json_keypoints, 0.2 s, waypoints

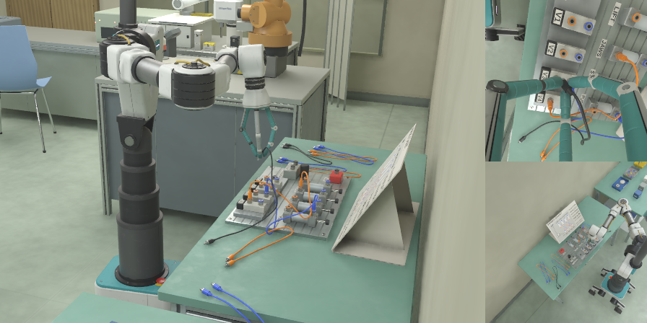R 441 -118 167, 12 -5 -99, 92 -37 13, 10, tips 0 -12 198, 9 5 199, -10 5 199. Base. Camera 688 -1800 787, -16 92 -36, 98 19 3
{"arm": {"points": [426.5, -111.7, 285.8, 427.3, -112.2, 164.9, 454.7, -123.3, 168.8], "thumb": [0.0, -11.9, 198.1], "index": [8.9, 5.4, 199.0], "middle": [-10.4, 5.1, 199.0]}, "base": [0.0, 0.0, 0.000]}

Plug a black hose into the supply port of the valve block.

{"arm": {"points": [433.3, -47.1, 284.2, 448.4, -52.9, 164.9, 466.5, -60.2, 169.2], "thumb": [0.0, -9.3, 197.3], "index": [2.2, 3.0, 196.5], "middle": [-3.4, 2.2, 196.3]}, "base": [0.0, -0.1, 0.000]}
